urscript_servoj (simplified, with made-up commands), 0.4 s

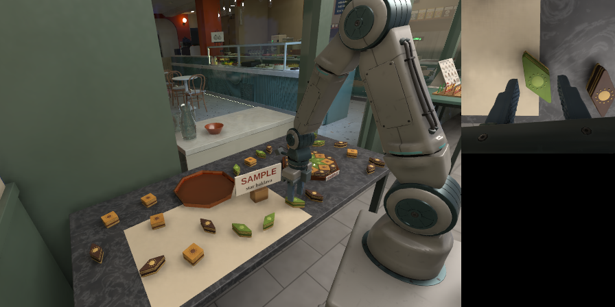R joints 9 20 -12 137 10 23 -18, 375 -114 909, 0 0 -100, -21 -98 0, 44. Torso joints 544. Base. Camera 134 538 1415, 57 -70 -44, -79 -61 -6
servoj([0.1634, 0.3495, -0.2039, 2.3963, 0.1774, 0.4089, -0.3110])
rq_move(154)
set_torso([0.544])
set_base([0.000, 0.000, 0.0000])

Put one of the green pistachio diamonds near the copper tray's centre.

servoj([0.1854, 0.3951, -0.1803, 2.4014, 0.1998, 0.3573, -0.3336])
